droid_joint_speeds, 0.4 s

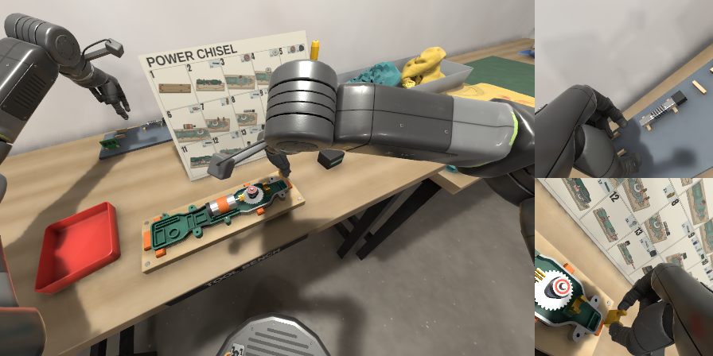R joints 110 12 -77 111 -116 95 -126, 460 54 86, 16 -22 -96, 81 59 -1, 7, tips 16 32 124, 15 62 125, 7 45 63, -10 43 56, -22 42 51. L joints 108 63 -72 66 63 -82 32, 609 564 105, -1 -1 -100, -84 -54 1, 21, tips 15 -21 124, 15 -72 126, 7 -44 74, -10 -40 66, -21 -39 60. Torso joints 159. Base. Head 11 37. Camera 180 20 373, 64 16 -75, 19 -98 -4

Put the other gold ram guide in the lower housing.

[0.00, 0.00, 0.00, 0.00, 0.00, 0.00, 0.00, 1.00, 0.000, 0.000, 0.000, 0.000, 0.000, 0.000, 0.000, 0.000, 0.000, 0.000, 0.000, 0.000, 0.000, 0.000, 0.000, 0.00, -0.14, -0.01, -0.22, -0.08, 0.02, 0.04, 0.77, 0.000, 0.000, 0.000, 0.000, 0.000, 0.000, 0.000, 0.000, 0.000, 0.000, 0.000, 0.000, 0.000, 0.000, 0.000, 0.000, 0.000, 0.000, 0.000, 0.00, 0.00]
